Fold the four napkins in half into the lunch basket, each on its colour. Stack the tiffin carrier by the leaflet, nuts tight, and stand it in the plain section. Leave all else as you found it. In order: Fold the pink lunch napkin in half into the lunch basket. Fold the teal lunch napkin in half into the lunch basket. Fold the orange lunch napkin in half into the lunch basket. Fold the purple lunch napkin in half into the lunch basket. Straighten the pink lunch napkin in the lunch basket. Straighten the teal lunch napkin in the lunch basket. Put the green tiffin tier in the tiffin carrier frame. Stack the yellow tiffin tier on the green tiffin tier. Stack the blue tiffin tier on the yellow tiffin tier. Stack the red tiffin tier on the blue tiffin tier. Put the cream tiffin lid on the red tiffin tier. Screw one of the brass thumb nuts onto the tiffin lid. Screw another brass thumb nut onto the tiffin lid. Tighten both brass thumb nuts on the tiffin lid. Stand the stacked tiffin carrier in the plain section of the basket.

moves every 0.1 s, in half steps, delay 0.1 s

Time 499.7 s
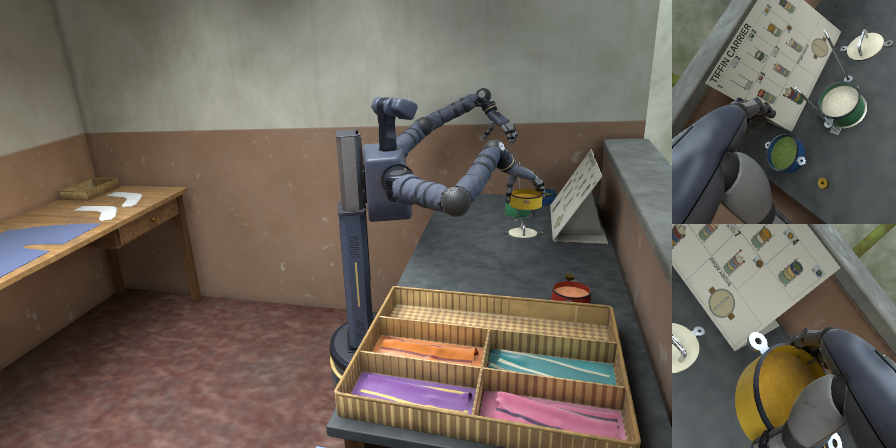C520 R657658720508600499599492509096t515493624i522608622m504610624r487608621l472604602e582638654 L675639867499600500444500583096t515528614i521379614m504378615r487378611l471382591e595623905

R527470578
R526472575500500497500
R524476571e557476551
R523476570e551474551
R523476570e549476555
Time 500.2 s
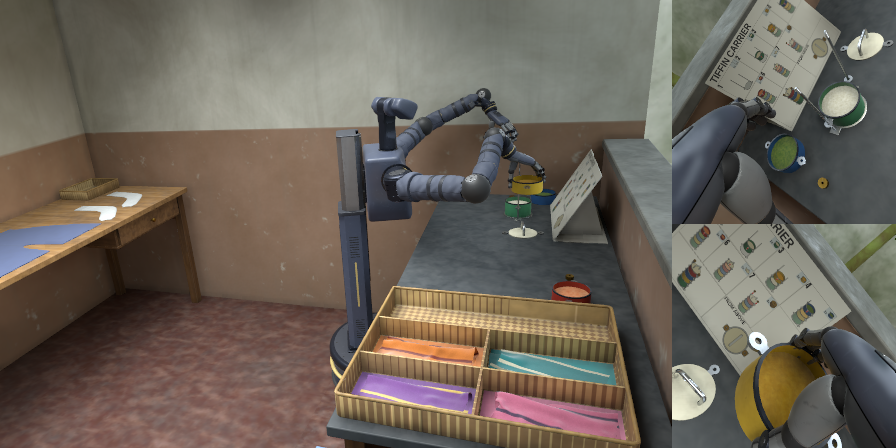C520 R665651740510600499599490509096t515493624i522608622m504610624r487608621l472605601e601632667 L676639867499600500444500583096t515528614i521379614m504378615r487378611l471382591e595623905

R523476570e547478558
R523474570e544476561
R524474571e540476563
R524474571t495518501i496490503m502482502r503485503l500501500
R523476570
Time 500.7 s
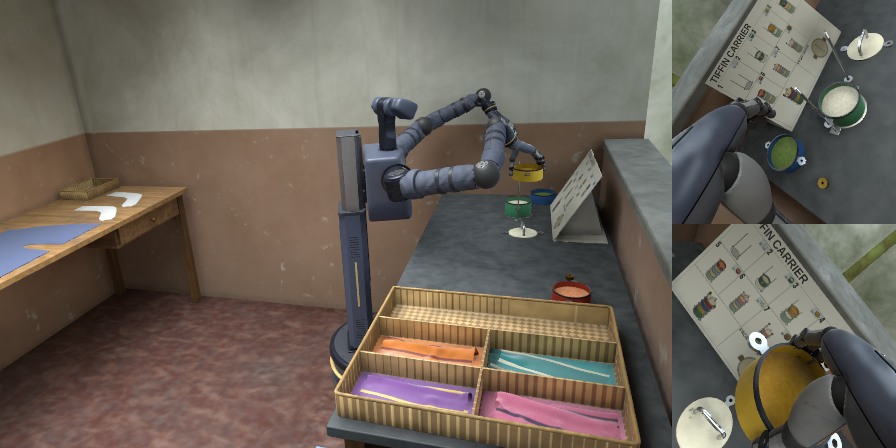C520 R671645759510600499599490509096t515493624i521608622m504610624r487608621l472605601e613626683 L675639867499600500444500583096t515528614i521379614m504378615r487378611l471382591e595623905

R523476570
R520486570l501498501
R517496570
R515498569
R518496569e515486564
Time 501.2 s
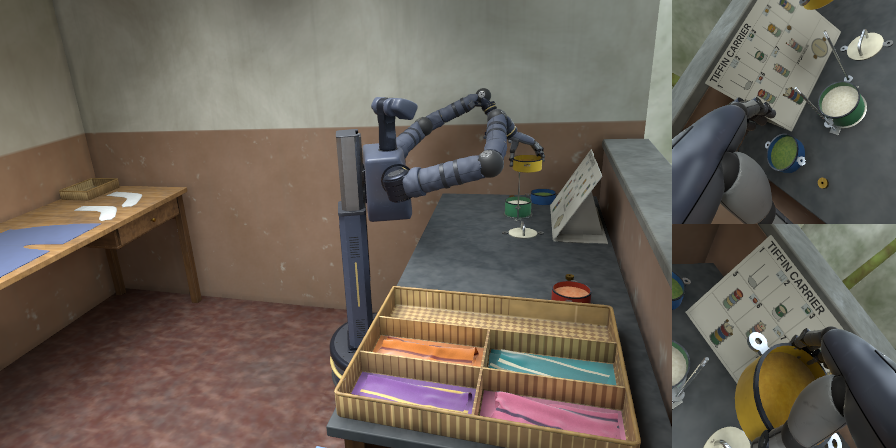C520 R677642778510600499599491509096t515493624i521608622m504610625r487608621l472604602e621622702 L675639867499600500444500583096t515528614i521379614m504378615r487378611l471382591e595623905

R519496572e512486567
R519496572e510490570
R516498572e507492573
R516496572e505494574
R517496573e501494576
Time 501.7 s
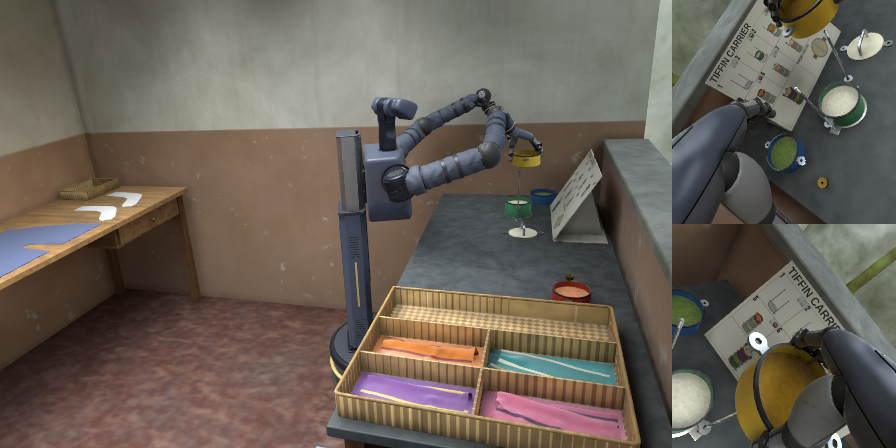C520 R682642797509600499599491509096t515493624i521608622m504610625r487608621l472604602e624619721 L675639867499600500444500583096t515528614i521379614m504378615r487378611l471382591e595623905

R518498569e495486574
R515504554m502481502r503484504l500501499e489480554
R511510536e489482534
R508512526e491486526
R509514522e495496524
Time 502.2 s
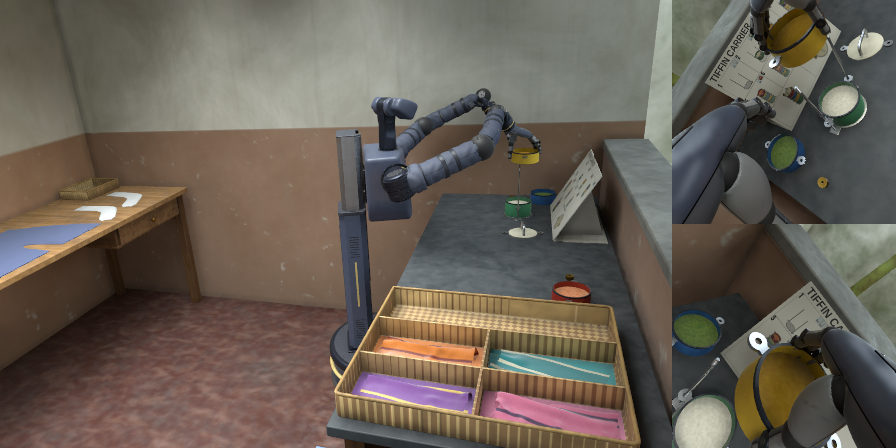C520 R687644812510600499599490509096t516493624i521608622m504609625r487608622l472605601e623616737 L675639867499600499444500583096t515528614i521379614m504378615r487378611l471382591e595623905

R505524514e502508511
R501538506e505518496
R498542499e507520490
R498538499e507518490
R497524500e504510495
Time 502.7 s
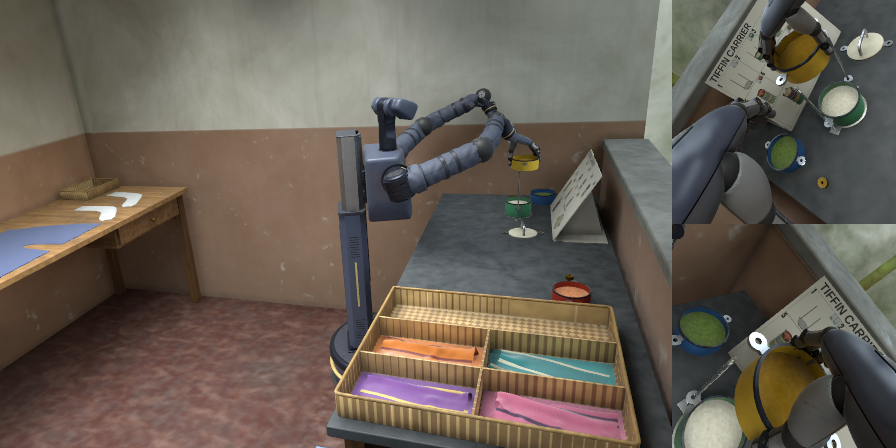C520 R688653814510599499599490509096t516493624i521608622m504609625r487608622l472605601e624618740 L676639867499600499444500583096t515528614i521379614m504378615r487378611l471382591e595623905

hold
R498498499
Ri498491502l500501500
hold
hold
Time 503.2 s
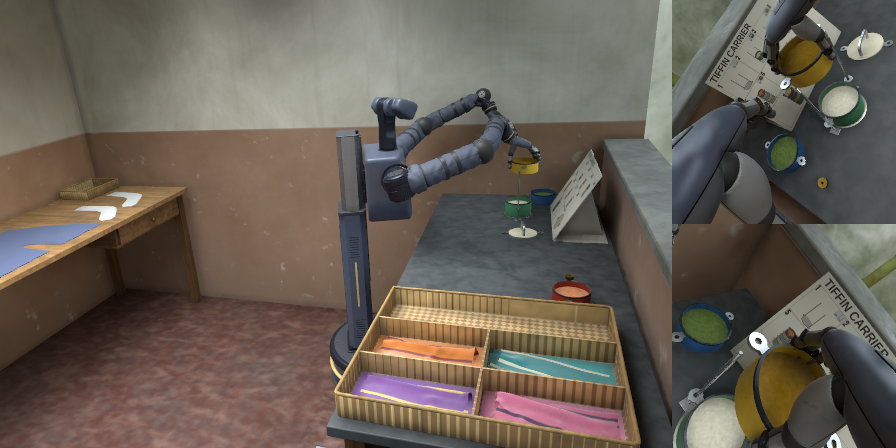C520 R687655814510599499599490509096t516493624i521608622m504609625r487608622l472606601e624619739 L675639867499600499444500583096t515528614i521379614m504378615r487378611l471382591e595623905

R492494501500498500500m502481502r503484503l500498501
R485492504498496499500
R484494505
R485496504
R485500504t494518501l500501499
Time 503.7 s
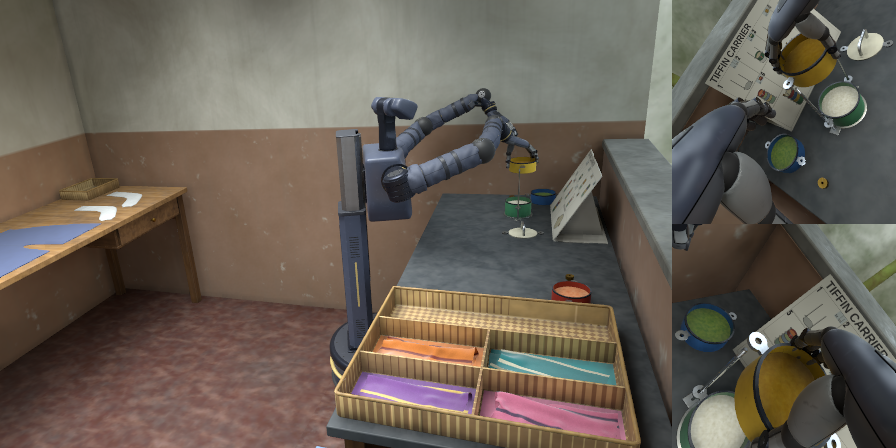C520 R685654815511599499599490511096t516493624i521607622m504609625r487607622l472604602e624619738 L675639867499600499444500583096t515528614i521379614m504378615r487378611l471382591e595623905

R488500503
R492500501
hold
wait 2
R499498502
R499500502
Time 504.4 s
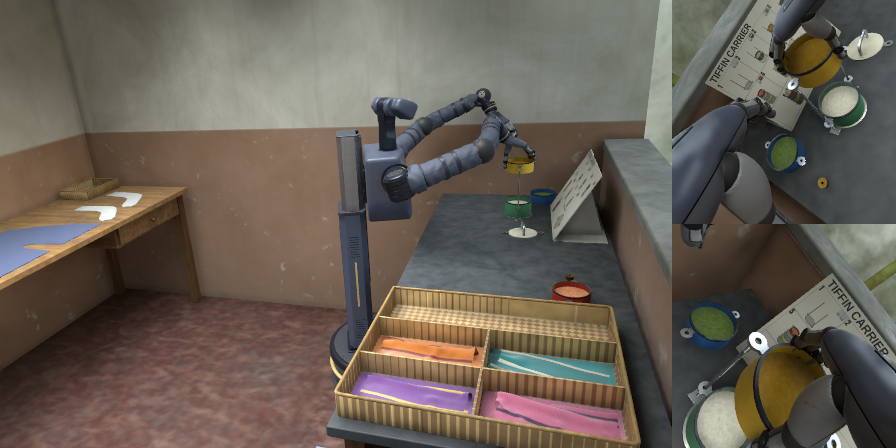C520 R683655816511599499599490511096t516493624i521607622m504609625r487607622l472605601e624619738 L675639867499600499444500583096t515528614i521379614m504378615r487378611l471382591e595623905

R499500502
R499502502
R499502502
R500504500
R500504500
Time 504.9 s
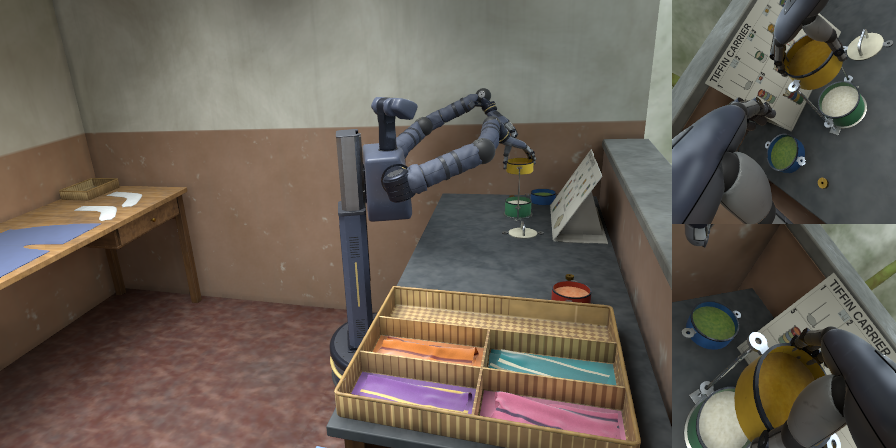C520 R683655816510599499599490511096t516493624i521607622m504609625r487607622l472605601e624619739 L675639867499600499444500583096t515528614i521379614m504378615r487378611l471382591e595623905

R500504500
R500504500
R498506499
R498504499
R500504500
